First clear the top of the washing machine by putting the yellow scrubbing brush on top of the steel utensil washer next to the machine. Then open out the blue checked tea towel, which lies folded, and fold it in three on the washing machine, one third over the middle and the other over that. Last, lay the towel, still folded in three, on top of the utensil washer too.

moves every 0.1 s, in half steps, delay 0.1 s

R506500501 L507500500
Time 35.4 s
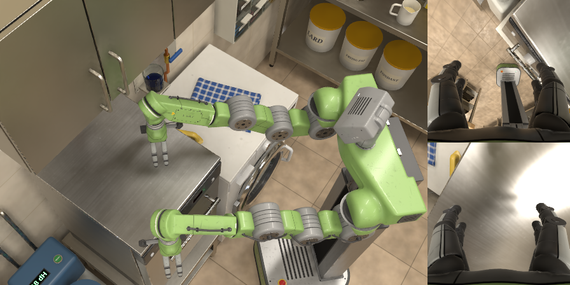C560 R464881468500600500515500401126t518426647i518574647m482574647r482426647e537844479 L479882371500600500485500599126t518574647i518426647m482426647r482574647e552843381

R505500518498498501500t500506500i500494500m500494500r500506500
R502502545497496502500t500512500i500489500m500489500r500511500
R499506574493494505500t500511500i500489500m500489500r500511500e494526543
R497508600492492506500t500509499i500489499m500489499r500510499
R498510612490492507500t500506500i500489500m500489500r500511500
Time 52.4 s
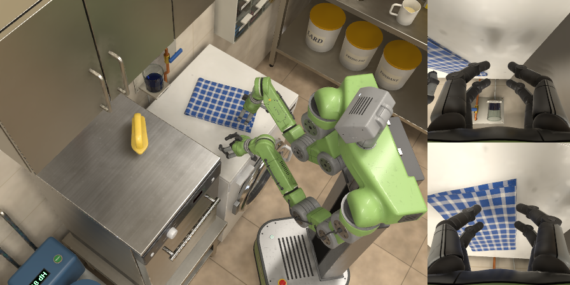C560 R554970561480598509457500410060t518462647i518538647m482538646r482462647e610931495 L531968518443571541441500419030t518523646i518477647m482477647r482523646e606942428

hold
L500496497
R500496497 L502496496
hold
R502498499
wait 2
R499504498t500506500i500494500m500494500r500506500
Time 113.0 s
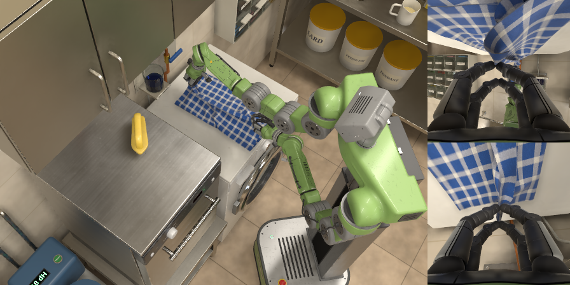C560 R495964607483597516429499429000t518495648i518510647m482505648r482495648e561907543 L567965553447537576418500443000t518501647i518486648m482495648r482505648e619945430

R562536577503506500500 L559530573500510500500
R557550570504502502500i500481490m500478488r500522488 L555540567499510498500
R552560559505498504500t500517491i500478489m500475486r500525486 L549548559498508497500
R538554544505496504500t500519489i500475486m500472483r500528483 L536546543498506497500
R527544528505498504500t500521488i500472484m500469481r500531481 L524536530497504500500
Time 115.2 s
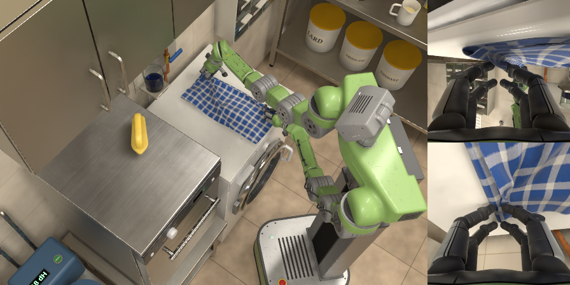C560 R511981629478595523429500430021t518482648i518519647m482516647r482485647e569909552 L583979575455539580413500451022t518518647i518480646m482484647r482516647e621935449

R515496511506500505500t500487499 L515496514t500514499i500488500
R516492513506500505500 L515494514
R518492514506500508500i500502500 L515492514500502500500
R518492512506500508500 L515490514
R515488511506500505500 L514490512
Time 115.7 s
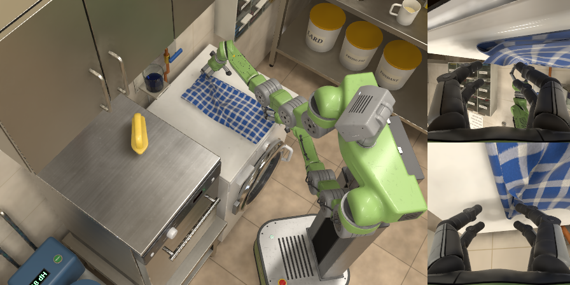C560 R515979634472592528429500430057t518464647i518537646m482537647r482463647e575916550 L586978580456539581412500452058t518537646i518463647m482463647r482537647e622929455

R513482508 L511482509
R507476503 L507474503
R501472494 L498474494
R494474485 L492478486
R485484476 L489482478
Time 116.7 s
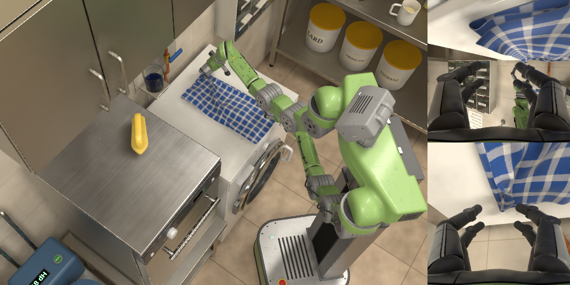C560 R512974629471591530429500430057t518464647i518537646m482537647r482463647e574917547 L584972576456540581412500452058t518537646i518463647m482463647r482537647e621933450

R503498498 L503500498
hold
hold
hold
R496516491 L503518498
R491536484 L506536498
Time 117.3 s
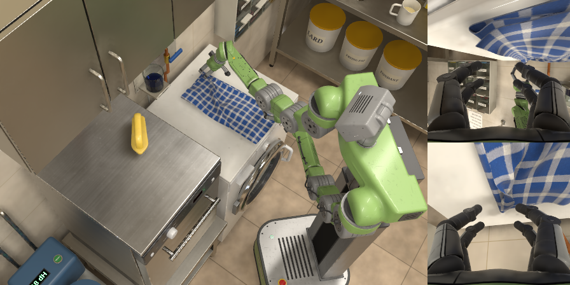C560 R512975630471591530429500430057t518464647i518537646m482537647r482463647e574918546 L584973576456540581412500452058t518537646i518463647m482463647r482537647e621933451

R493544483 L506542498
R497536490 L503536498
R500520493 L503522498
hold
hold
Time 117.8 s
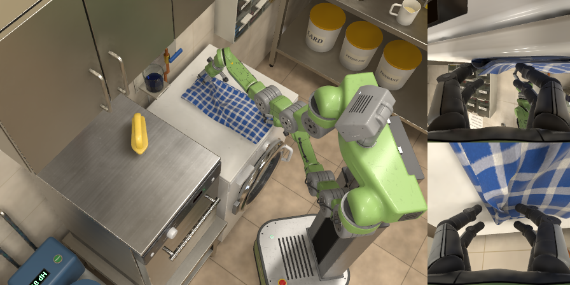C560 R510983627471591530429500430057t518464647i518536646m482537647r482463647e574920545 L585982577456539581412500452058t518537646i518463647m482463647r482537647e621931454

R503504498
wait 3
Rt500503500i500498501m500497500r500503500 Lt501497500i500503500m500503500r500497500
Rt500505500i500495501m500495500r500505500 Lt501495500i500505500m500505500r500495500
Rt500505500m500495500r500505500 Li500505500m500505500r500495500
Rt500505500i500495500m500495500r500505500 Lt500495500i500505500m500505500r500495500
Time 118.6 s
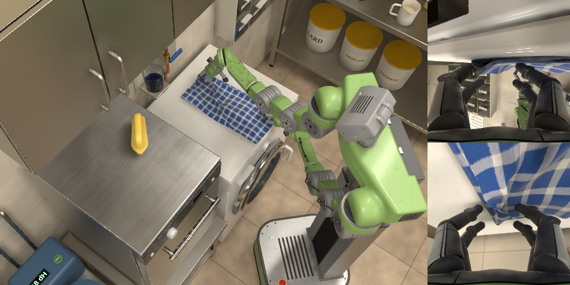C560 R510983627470591529429499430052t518467647i518535647m482534647r482466647e574920546 L585982577456539581412500452053t518535647i518466647m482466647r482534647e621931454

Rt500505500i500495500m500495500r500505500 Lt500495500i500505500m500505500r500495500
Rt500505500i500495500m500495500r500505500 Lt500495500i500505500m500505500r500495500
Rt500505500i500495500m500495500r500506500 Lt500495500i500505500m500505500r500495500
Rt500505500i500495500m500495500r500506500 Lt500495500i500505500m500505500r500495500
Rt500505500i500495500m500495500r500506500 Lt501495500i500505500m500505500r500495500
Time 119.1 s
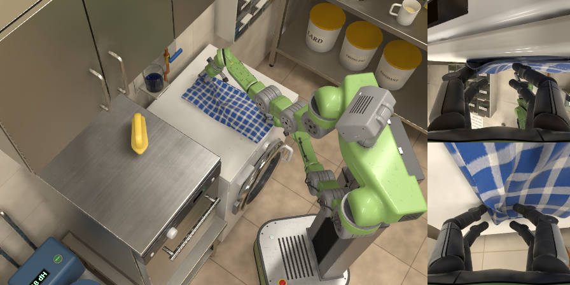C560 R510983627470591529429499430041t518474647i518532646m482527647r482474647e574919546 L585982577456539581412500452041t518530647i518473647m482473647r482527647e621931454

Rt500505500m500495500r500506500 Lt501495500i500505500m500505500r500495500
Rt500505500i500495500m500495500r500506500 Lt501494500i500505500m500505500r500495500
Rt500506500m500495500r500506500 Lt500494500i500505500m500505500r500495500
Rt500506500i500495500m500495500r500506500 Lt500494500i500505500m500505500r500495500
Rt500506500m500495500r500506500 Lt500494500i500505500m500505500r500495500
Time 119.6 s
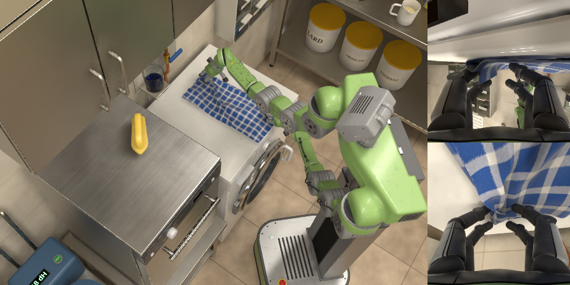C560 R510983627471591529429499430033t518481647i518530646m482521647r482482647e574919546 L585982577456539581412500452029t518524647i518479647m482480647r482520647e621931454

Rt500506500i500495500m500495500r500506500 Lt501493500i500506500m500505500r500495500
Rt500506500m500495500r500506500 Lt501493499i500506500m500505500r500495500
Rt500507499i500495500m500495500r500506500 Lt501492499i500506500m500506500r500495500
Rt500507499i500495500m500494500r500506500 Lt500493499i500507499m500506500r500494500
Rt500506499m500494499r500506499 Lt500493499i500507499m500506500r500494500
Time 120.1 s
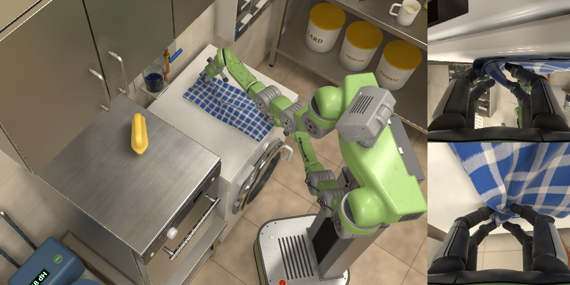C560 R510983627471591529429500430020t518490647i518527646m482513647r482491647e574919546 L585982577456539581412500452014t518515647i518486648m482488647r482513647e621931454

Rt500505500i500495500m500494500r500506500 Lt500494500i500507499m500506500r500494500
Rt500505500m500494500r500506500 Lt501494500i500507500m500506500r500494500
Rt500505500i500495500r500507499 Lt501494500i500507499m500506500r500494500
Rt500505499m500492498 Lt501493499i500509498m500507499r500493499
Rt500504499i500495500m500495498r500505498 Li500510498
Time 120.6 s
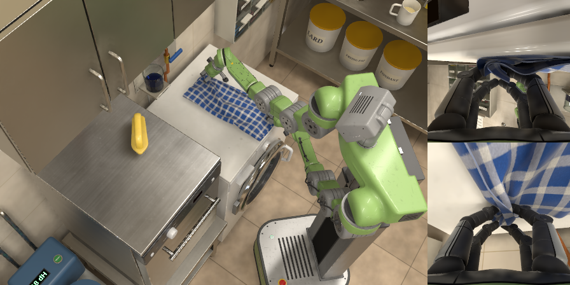C560 R510983627471591529429500430012t518496647i518525647m482510649r482494649e574919546 L585982577456539581412500452003t518509648i518490649m482494648r482507648e621931454

Ri500498499m500493497r500507497 Lt500488494i500518492m500516492r500484492
Rt500510495i500486496m500481492r500519491 Lt500480490i500530484m500528484r500472484
Rt500518490i500474490m500470483r500530482 Lt500474485i500538475m500536476r500464476
Rt500522486i500467485m500463476r500537475
Ri500471487
Rm500463477
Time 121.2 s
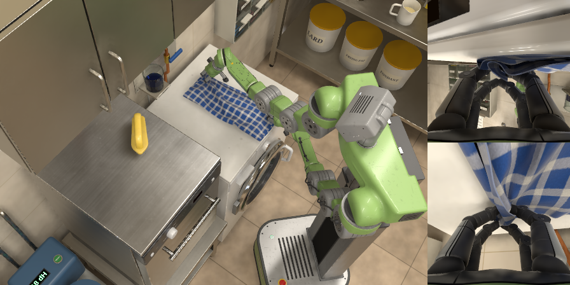C560 R511983627471591530429500430002t518501646i518519645m482510648r482495648e574920546 L585982577456539581412500452000t518508648i518492649m482495648r482505648e621931454

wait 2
R502498496 L500498493
R502486496e500484503 L500488493e500486500
R500470497e500466503 L499470496e498464504
R502452499e500454503 L500450497e500456503
R503442498e500454503 L502442496e499460496
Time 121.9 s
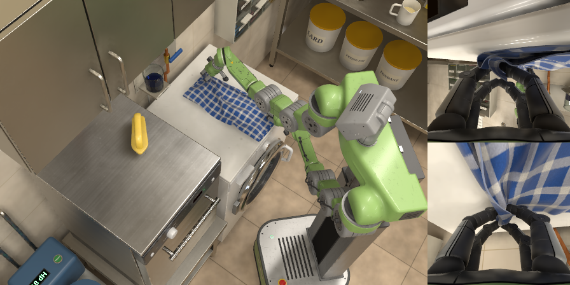C560 R510979627471591529429500430002t518500646i518518645m482510648r482495648e574914545 L585978577456540581412500452000t518508648i518492649m482495648r482505648e621926453

R505446497e500454503 L504446495e499460498
R502454496e500454503 L504452495e500456503
R503458498e498454504 L502458496e499452506
R502456499e499452506 L500456497e499452506
R503456498e500452503 L500456497e498454504
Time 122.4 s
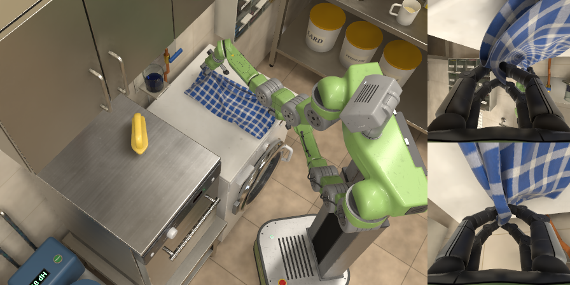C560 R511966627471591530429500430002t518500646i518518645m482510648r482495648e574903545 L585965577456540580412500452000t518508648i518492649m482495648r482505648e621915453

R502462496e500456503 L502462496e499452506
R503476498e499462506 L504476495e498454511
hold
hold
hold
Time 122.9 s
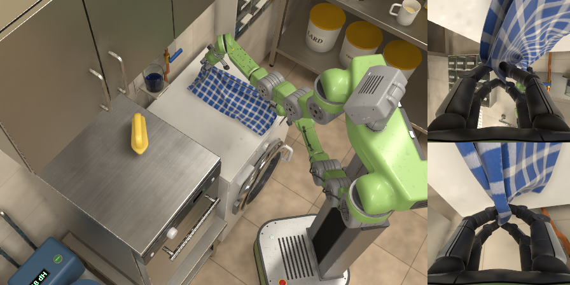C560 R511960627471591530429500430002t518500646i518518645m482510648r482495648e574896545 L585959576456540581412500452000t518508648i518492649m482495648r482505648e621908453

hold
hold
hold
hold
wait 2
R499476488496506498500 L485488476497502507500
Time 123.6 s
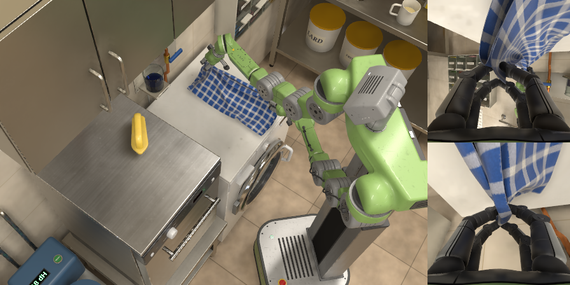C560 R511960627471591530429500430002t518500646i518518645m482510648r482495648e574896545 L585959577456540581412500452000t518508648i518492649m482495648r482505648e621908453

R495454479488512494500 L468480451493502515500
R494436470484516492500 L455474429491504521500
R492426464480520489500 L444466417490504527500
R489424461481522491500 L439466413487506526500
R489424461484522492500 L435468419484506526500
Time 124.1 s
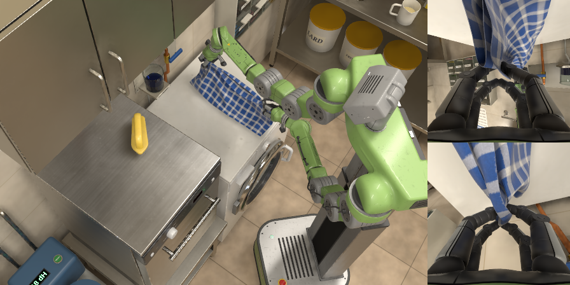C560 R509947621480596521420497441001t518501646i518518645m482510648r482495648e568888546 L573953561452539579412482456000t518508648i518492649m482495648r482505648e619920434

R491430460485520493500 L432470421483504524500
R490432458487520495500 L433468423480504524500
R488434455489522498500 L433468423479504522500
R488434452492520499500 L431466424478504521500
R490432451494520502500 L434456424478504518500
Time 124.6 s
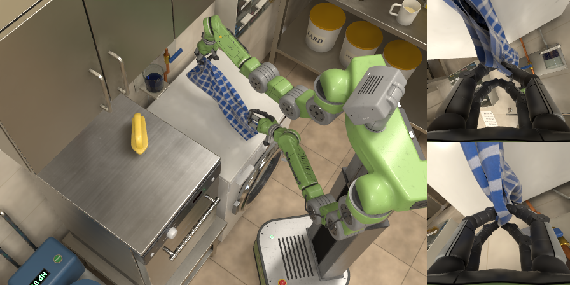C560 R505929610488598514409495458001t518500646i518518645m482510648r482495648e564881544 L555945540448542574417457466000t518508648i518492649m482495648r482505648e616924420

R490426451496518505500 L440446425479504515500
R493422451499514508500 L449434431479502512500
R494420453503512510500 L456422438481502508500
R496418456505510511500 L465414447483502504500
R497416458508506514500e506484474 L473406451484502502500e486486508
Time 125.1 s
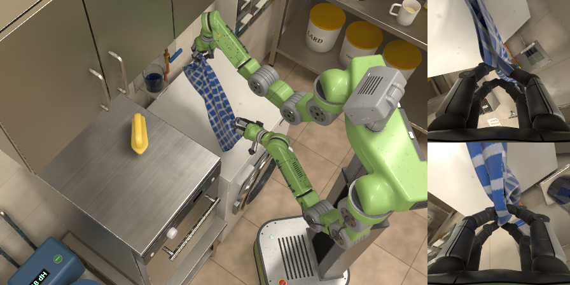C560 R502909597483597516405488471001t518500646i518518645m482510648r482495648e564879537 L540928521446549568421443478000t519508648i518492649m482495648r482505648e612921416

R494416457509504516500 L475402451486502500500
R496418456509506516500 L475402454484502499500
R497418458509506516500 L475402454486500500500
R499420461510506517500 L478400455486500500500
R502420462511506519500 L480400458486502500500
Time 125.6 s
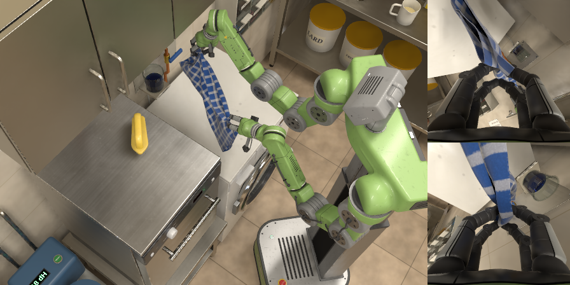C560 R500887587470592526406476474001t518500646i518518645m482510648r482495648e566876530 L532903508447558562421441487000t519508648i518492649m482495648r482505648e604911422

R505420462512504521500 L481398459486502500500
R507422465512504524500 L484396460487502502500
R509424467512504524500 L486396463487502502500
R509424467513504525500 L487396465487502502500
R510424469513504525500 L485396464487502502500
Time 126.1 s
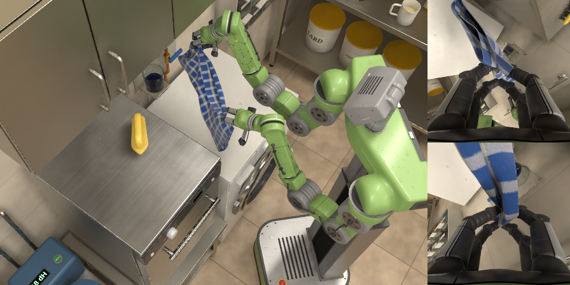C560 R500868579454581536411461475001t518501646i518518645m482510648r482495648e568877526 L527878498447564556421439496000t519508648i518492649m482495648r482505648e595897427

R510426466511504526500 L482398461487502502500
R508428460508506529500 L477402457483502504500
R506438454502506528500 L463414448480506507500
R505446448497508527500 L450428440477508509500
R502458440488508525500 L438446433474510511500
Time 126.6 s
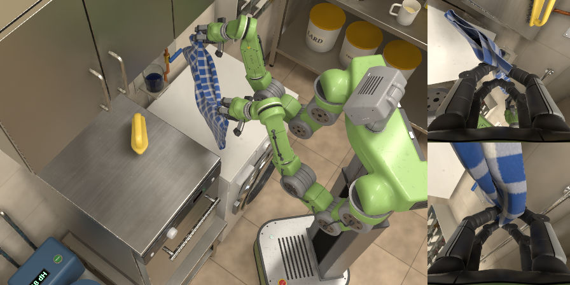C560 R501847568437563546424440476001t518501646i518518645m482510648r482495648e567878520 L519850486447571547424436510000t519508648i518492649m482495648r482505648e583869429

R500470434483508524500 L429462430471512511500
R498478435480508524500 L423472429470512514500
R497484433478506521500 L423478429470512514500
R496488432477506519500e495502489 L423484429472512515500e472458471
R495490430474506518500 L423488432473512517500
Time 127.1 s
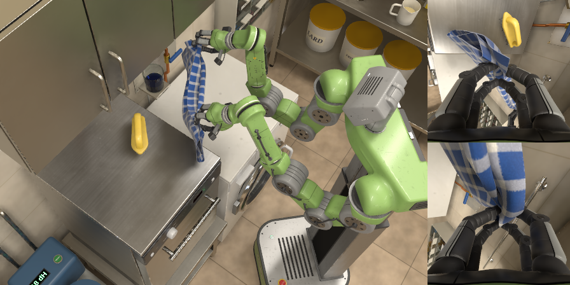C560 R500841550427555541437422493001t518501646i518518645m482510648r482495648e565880514 L498841467444576533433435536000t519508648i518492649m482495648r482505648e574854422

R491492425472506515500 L421492433474512518500
R487496423469504512500 L418498433477512519500
R483500421468502510500 L415502432478512521500
R481502421465502510500 L415504435478512521500
R481502421466502507500 L416506437476512522500
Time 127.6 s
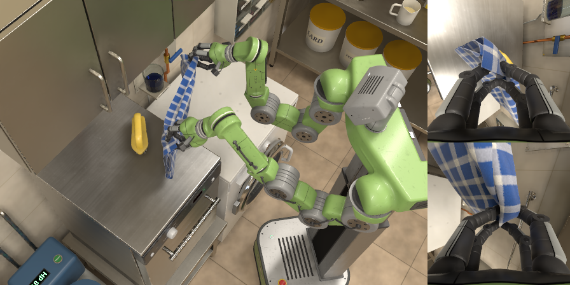C560 R495840530422555529448417519001t518501646i518518645m482510648r482495648e562880505 L475841448436573523449437558000t519507648i518492649m482495648r482505648e564850415

R479504422467502506500 L416506440477512523500
R476504421466502504500 L416508440478510525500
R472506422468502500500 L414510441478508525500
R466506421470502496500 L411512443477506526500
R462508422471502494500 L410514446478504528500
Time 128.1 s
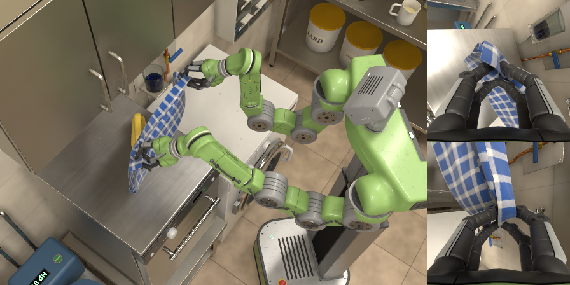C560 R489842510420559515451424542001t518501646i518517645m482510648r482495648e558879498 L453842434426565516465442574000t519508648i518492649m482495648r482505648e558851410

R458508424470502492500 L411516448478504528500
R458510427471502491500 L414518451478502528500
R467506440477502492500 L430514459481502525500
R479504456484502494500 L449510470487502519500
R494500477490500497500 L477504485494500512500
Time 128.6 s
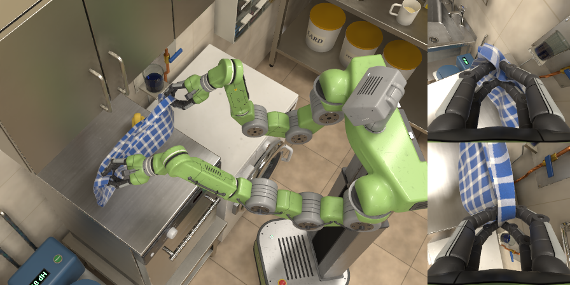C560 R477845490426567501447441561001t518501646i518517645m482510648r482495648e552875490 L429846420413550507480453586000t519507648i518492649m482495648r482505648e551852405

L497500495
R507494503 L504498499500500503500
hold
hold
hold
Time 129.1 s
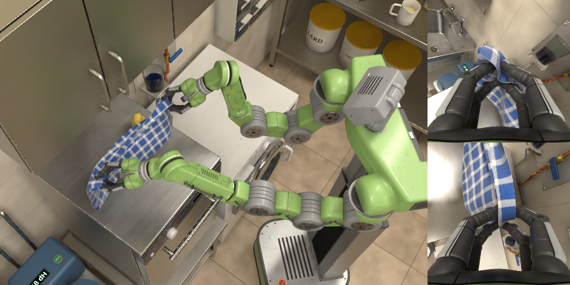C560 R475846487427568498446445564001t518501646i518517645m482510648r482495648e550874489 L425846418411545506483455588000t519508648i518492649m482495648r482505648e550853404

hold
hold
R507496503
hold
hold
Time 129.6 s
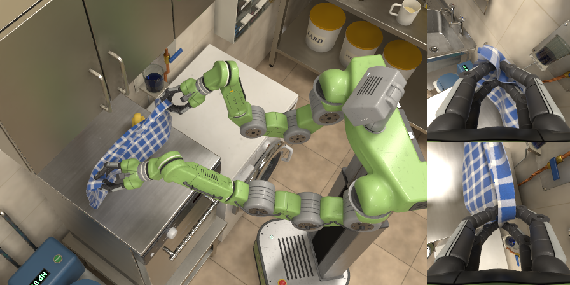C560 R475846487427568498446445564001t518501646i518517645m482510648r482495648e550874489 L425847418411545506483455588000t519508648i518492649m482495648r482505648e550853404

hold
hold
hold
hold
hold
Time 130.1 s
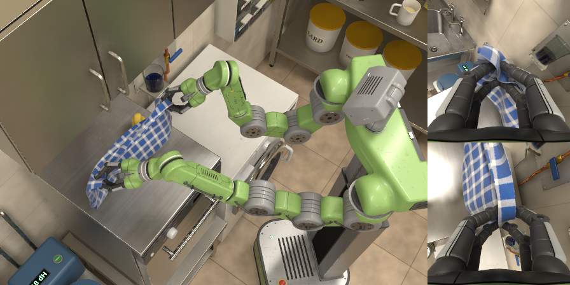C560 R475846487427568498446445564001t518501646i518517645m482510648r482495648e550874489 L425846418411545506483455588000t519508648i518492649m482495648r482505648e550853404

R503520505499500498500e505516504 L501524502500500497500
R501546504498498497500e507534507 L498550501e496502501
R499562506497498495500 L497566502499500496500
R504566502495498493500 L500568497500498493500
R517564490495498493500 L517564486498498487500
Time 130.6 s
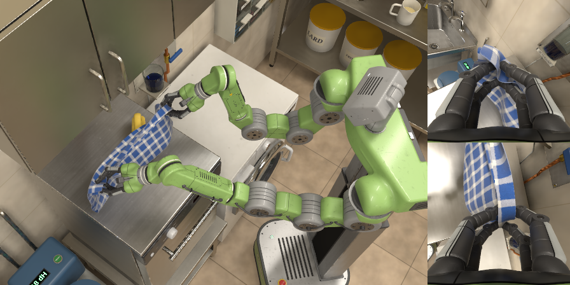C560 R475858487430571495444449565001t518501646i518517645m482510648r482495648e552883490 L424859418413549505481456588000t519507648i518492649m482495648r482505648e550856404

R534556479494498495500 L536554475497498482500
R550546470495498496500 L549544465498498480500
R556540465496498498500 L556538461497498478500
R555536464496496498500 L556534461497498478500
R553538465493496497500 L553536460498498477500
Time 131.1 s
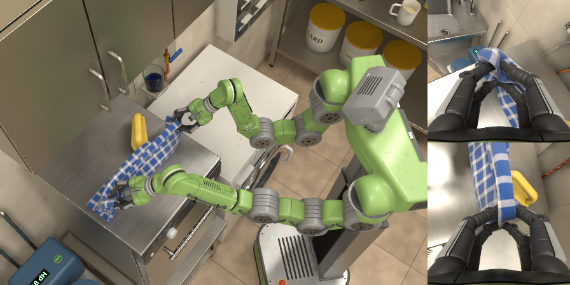C560 R486871479432573490441454566001t518501646i518517645m482509648r482495648e563895487 L436871410423564503473464589000t519507647i518492649m482495648r482505648e555862401

R550538467493498497500 L549536463498498477500
R547538467493498497500 L549536465498500480500
R547534466493496497500 L548534464498500480500
R550532467492496499500 L548532464498498480500
R551532469492498499500 L549530465496498481500
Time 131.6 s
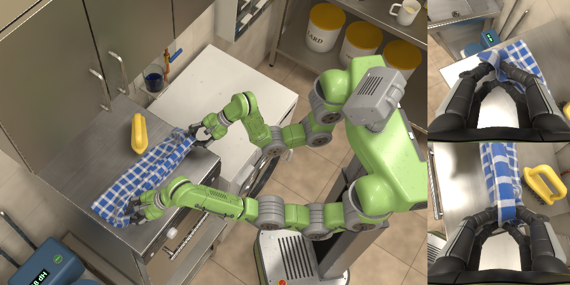C560 R497881470434573484439459567001t518501646i518517645m482509648r482495648e572903485 L447880401435576501467470590000t519507647i518492649m482495648r482505648e558865397

R550532467492498499500 L549530465496498481500
R545528470493496500500 L544528469497498482500
R537524476494496499500 L537524476498498484500
R522514487 L521516485
hold
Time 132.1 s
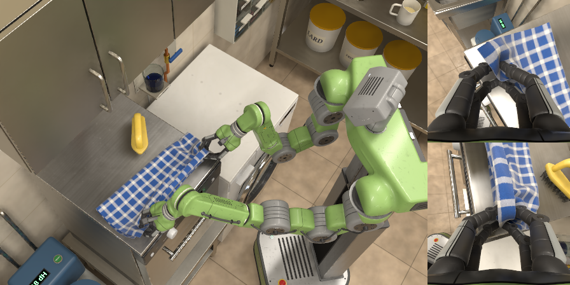C560 R508888462435572478437463568001t518501646i518517645m482509648r482495648e581912483 L458887393447585499462478590000t519507647i518492649m482495648r482505648e562866394

L503502500
Le486514500
Le488514501
hold
L503498500500500500500
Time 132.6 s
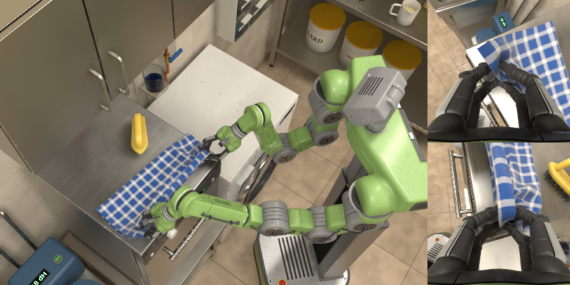C560 R509889462435573478437464568001t518501646i518517645m482509648r482495648e582913483 L458888393448585499462478590000t519507647i518492649m482495648r482505648e561868393

L503498500
hold
hold
hold
hold
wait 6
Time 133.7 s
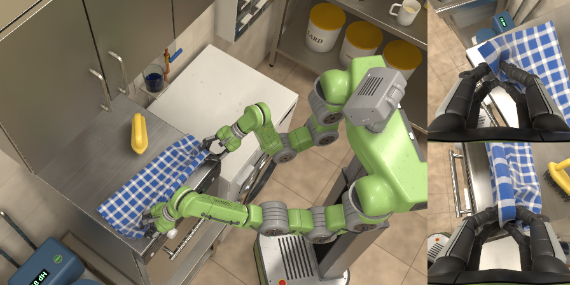C560 R509889462435573478437464568001t518501646i518517645m482509648r482495648e582912483 L458888393448585499462478590000t519507647i518492649m482495648r482505648e561868393

hold
hold
hold
hold
hold
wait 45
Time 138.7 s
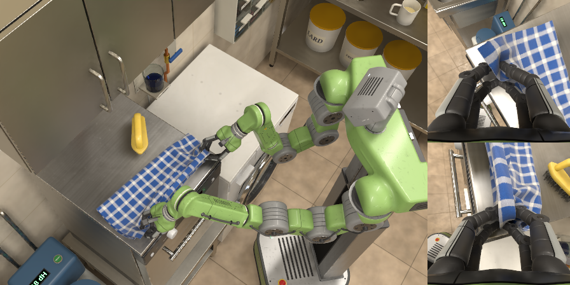C560 R509889462435573478437464568001t518500646i518517644m482509648r482495648e582913483 L458888393448585499462478590000t519507647i518492649m482495648r482505648e561868393

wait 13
Rt500520487 Li500537476
Rt500512491i500480491m500472483r500527482 Lt499482489i500528482m500526483r500474483
Rt500492498i500495498m500495494r500502494 L504500499t499502497i500505494m500502495r500498495
Rt500475501i500509502m500516499r500480499 Lt499518500i500484498m500480499r500520499
Ri500514503m500521499r500476499 Lt500522500i500478499m500476500r500525500
Rt500477501i500516503m500522501r500476501 Lt500519501i500477501m500479501r500523501
Rt500490500i500508501m500511500r500488500 Lt500508500i500489500r500511500
Rt500496500i500502500m500503500r500493501 Lt500501500
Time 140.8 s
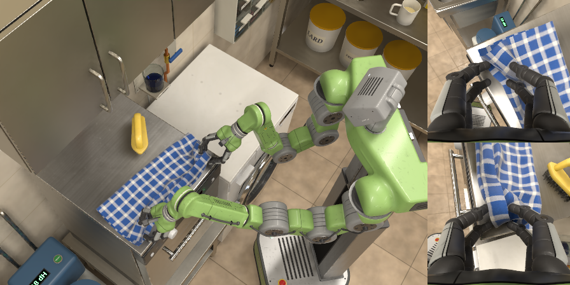C560 R509889462435572478437464568036t518475647i518527646m482526646r482476646e582912483 L458888393448585499462478590038t518528647i518474647m482475647r482526647e561868393

R503500498r500494501
L504498499
R505500497r500493501 L506498498
R508498497 L508498497
R509498496 L509496496
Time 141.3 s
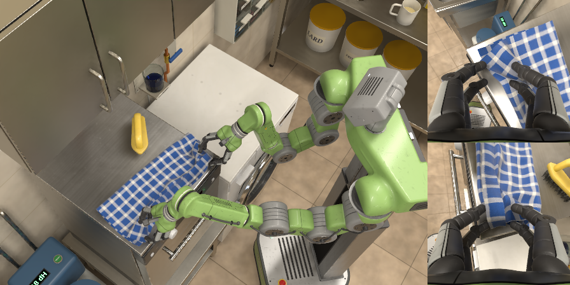C560 R509888462435572478437464568042t518471647i518529647m482529646r482472646e582912483 L459888393448585499462478590042t518529647i518471646m482471647r482529646e561869393

R508498494r500494502 L508496494
R508498494r500494502 L508498494
R508498494 L509498496
R508498494 L509498496
R507498495 L508498497
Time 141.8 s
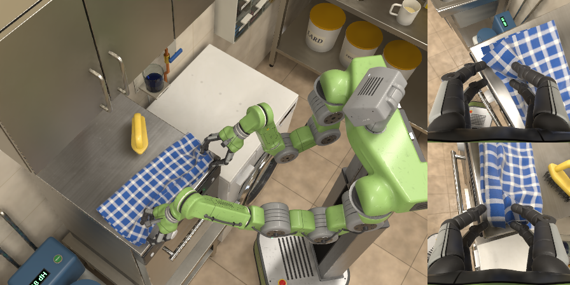C560 R511888461435573478437464568042t518471647i518529647m482529646r482470647e584912483 L461888391448585499462478590042t518529647i518471646m482471647r482529646e563870392

R508498497 L507498495
R506498498 L507498495
R505496497
Rr500497500
R503498500r500500499
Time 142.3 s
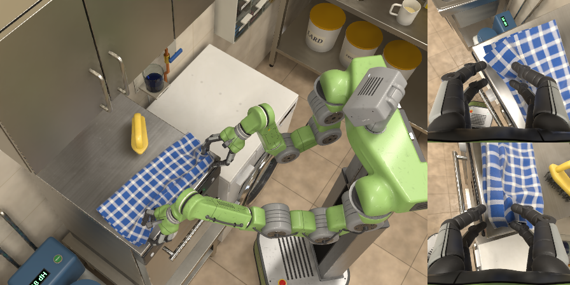C560 R511887460435573478437464568042t518471647i518529647m482529646r482467648e584911483 L461887391448585499462478590042t518529647i518471646m482471647r482529646e563870392

Rr500503499
R503498500r500504499
Rr500503500
hold
L506498501
R504498502
hold
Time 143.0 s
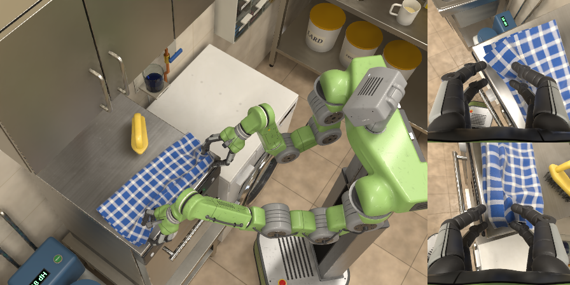C560 R511887460435573478437464568042t518471647i518529647m482529646r482471647e584911483 L462888391448585499462478590042t518529647i518471646m482471647r482529646e563870392

hold
hold
R515494511500498500500 L524494488
R530486525500496500500 L543490474
R534476537500492500500 L557482467
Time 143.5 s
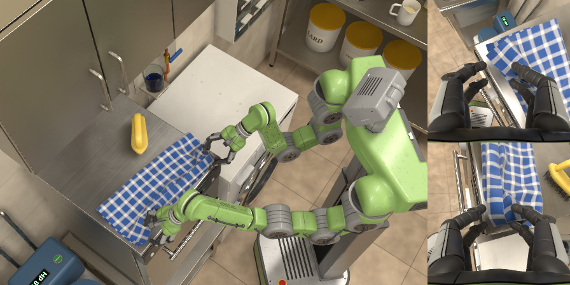C560 R514886463435573477436464567042t518471647i518529647m482529646r482471647e588910485 L466887388447585499462478590042t518529647i518471646m482471647r482529646e566872391

R526468548500488500500 L561472464
R498456563500480500500 L550458467
R469446574500474500500 L535448473
R455442578500472500500 L524444475
R454444577501472502500 L523444477
